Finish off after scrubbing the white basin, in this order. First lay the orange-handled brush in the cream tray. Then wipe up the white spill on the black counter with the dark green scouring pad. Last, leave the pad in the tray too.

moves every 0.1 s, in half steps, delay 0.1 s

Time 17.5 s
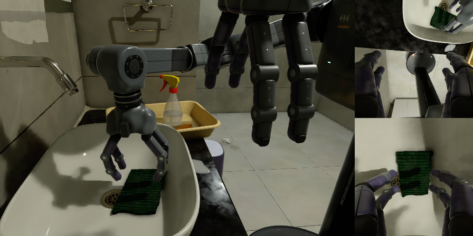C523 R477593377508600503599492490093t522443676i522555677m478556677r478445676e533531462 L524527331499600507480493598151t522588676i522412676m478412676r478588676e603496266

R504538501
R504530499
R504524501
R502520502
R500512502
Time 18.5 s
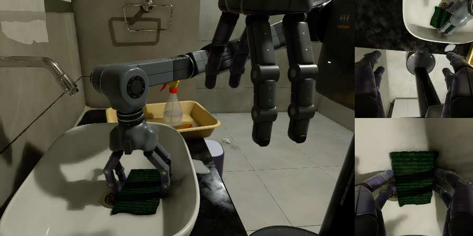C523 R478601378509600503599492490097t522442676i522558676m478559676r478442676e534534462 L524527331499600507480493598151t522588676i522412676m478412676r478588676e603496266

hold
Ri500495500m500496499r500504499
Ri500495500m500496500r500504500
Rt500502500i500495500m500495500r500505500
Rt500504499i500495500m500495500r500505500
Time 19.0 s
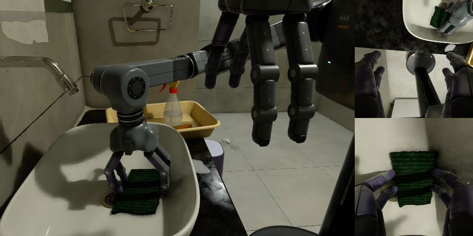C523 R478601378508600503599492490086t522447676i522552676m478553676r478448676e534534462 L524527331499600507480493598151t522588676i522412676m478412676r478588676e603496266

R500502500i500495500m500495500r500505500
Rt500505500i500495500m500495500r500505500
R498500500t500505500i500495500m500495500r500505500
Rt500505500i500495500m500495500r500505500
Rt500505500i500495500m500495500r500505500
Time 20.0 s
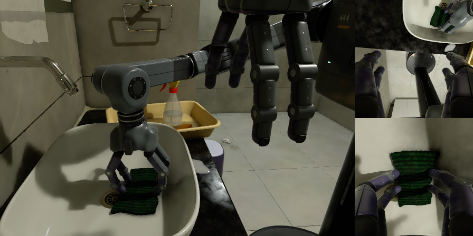C523 R478601378507600503599493490064t522460676i522543676m478544676r478458676e534534462 L524527331499600507480493598151t522588676i522412676m478412676r478588676e603496266

Rt500505500i500501500m500495500r500505500
Rt500505500m500495500r500505500
Rt500505500m500495500r500506500
Rt500505500m500494500r500506500
Rt500505500m500494500r500506500
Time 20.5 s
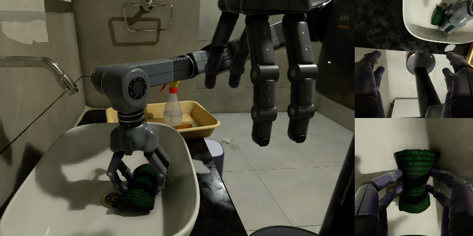C523 R478601378507600503599493490060t522466676i522545676m478538676r478464676e534534462 L524527331499600507480493598151t522588676i522412676m478412676r478588676e603496266

Rt500505500m500494500r500501500
Rt500506500m500494500
Rt500506500m500494500
Rt500506499m500494499
Rt500506499m500493499
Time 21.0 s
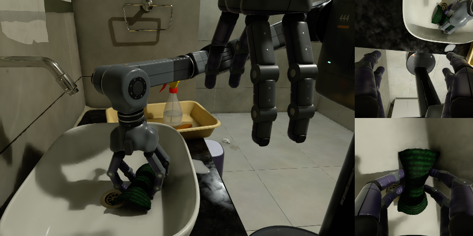C523 R478601378507600503599493490051t522474676i522545676m478531677r478465676e534534462 L524527331499600507480493598151t522588676i522412676m478412676r478588676e603496266

Rt500505500m500494499
Rt500504500m500495500
Rt500504500m500495500
Rt500505500m500495500
Rt500505500m500494500
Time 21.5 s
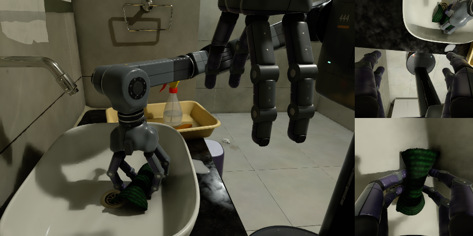C523 R478601378507600503599493490045t522481676i522545676m478524676r478465676e534534462 L524527331499600507480493598151t522588676i522412676m478412676r478588676e603496266

Rt500505500m500494500
Rt500505500m500494500
Rt500505500m500494499
Rt500505500m500493499
Rt500506500m500494500
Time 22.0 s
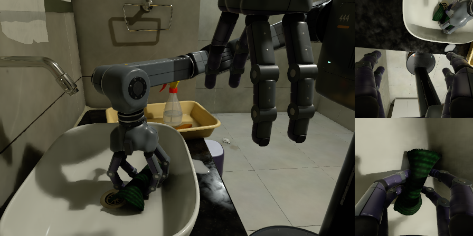C523 R478601378507600503599493490038t522488676i522545676m478517676r478465676e534534462 L524527331499600507480493598151t522588676i522412676m478412676r478588676e603496266

Rt500506500m500494500
Rt500506500m500494500
Rt500506499m500493499
Rt500505499m500493499
Rm500493499
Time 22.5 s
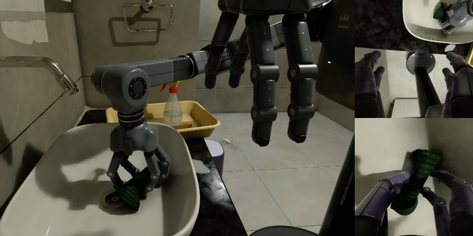C523 R478601378507600503599493490029t522496676i522545676m478509676r478465676e534534462 L524527331499600507480493598151t522588676i522412676m478412676r478588676e603496266

Rm500494500
Rm500494500
Rt500508496i500486498m500488494r500514496
Rt500517491i500472494m500476485r500528491
Rt500524486i500462489m500468478r500538485
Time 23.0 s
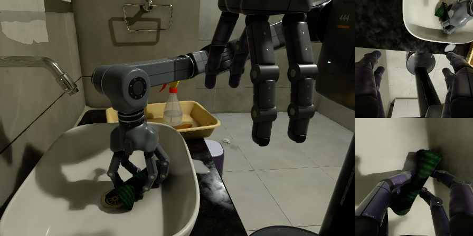C523 R478601378507600503599493490009t522505672i522533674m478497672r478476673e534534462 L524527331499600507480493598151t522588676i522412676m478412676r478588676e603496266

R500496500t500517490m500474483r500529488
R500482500m500474484r500528489
R500464502t500512492i500475491r500528488
R505450503m500473483e497492509
R509438509r500529488
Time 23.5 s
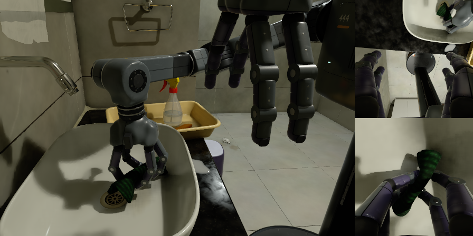C523 R478595378507600503599493490000t522509670i522528673m478496672r478478673e534533464 L523527331499600507480493598151t522588676i522412676m478412676r478588676e603496266

R519422517498500502500
R526406526499500506500
R531404532499498506500i500475491
R531414530499500504500e495472547
R526436522499500504500e492460540
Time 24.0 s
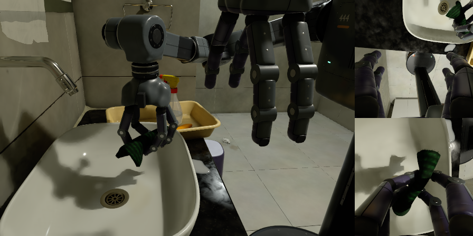C523 R485572384501600500599499490000t522509671i522527673m478496672r478478674e532528476 L524527331499600507480493598151t522588676i522412676m478412676r478588676e603496266

R517456516e494464529
R509478509e496476513
Re498492502
hold
hold
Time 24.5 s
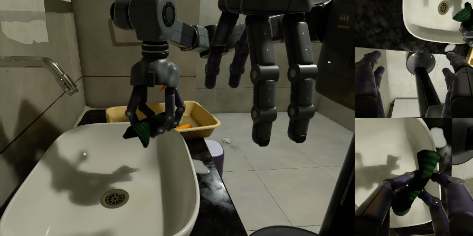C523 R487566386500600500599500490000t522509671i522527673m478496672r478478674e531522480 L524527331499600507480493598151t522588676i522412676m478412676r478588676e603496266

R520498511502500500500e500490516
R542496524504500501500e501476536
R564494537508500501500e504466552
R580494546510500500500e504454552
R589496551514500500500e506452550
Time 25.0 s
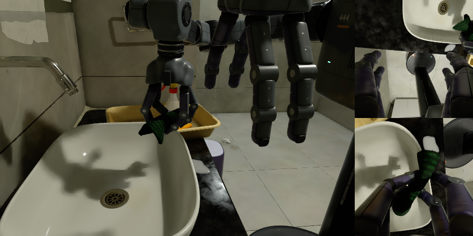C523 R500565394499600506599502490000t522508671i522527673m478496672r478478674e532515490 L524527331499600507480493598151t522588676i522412676m478412676r478588676e603496266

R589500553516502500500e509456545
R591508555518502499500e507450535
R592516557522500501500e506454525
R586530560526502500500e502454512
R576538557528504500500e499436494
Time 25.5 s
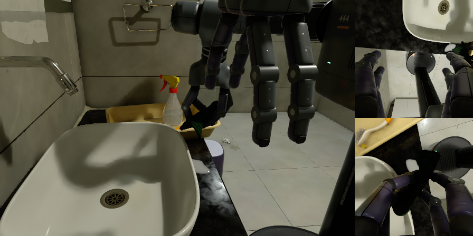C523 R524569409497597524599506489000t522508671i522527673m478496672r478478674e534502499 L523526331499600507480493598151t522588676i522412676m478412676r478588676e603496266

R563560553533504501500e492446473
R547574545537504502500e484460446
R531584534539504504500e478482420
R519582517537506504500e477494402
R505564493535506507500e480500384
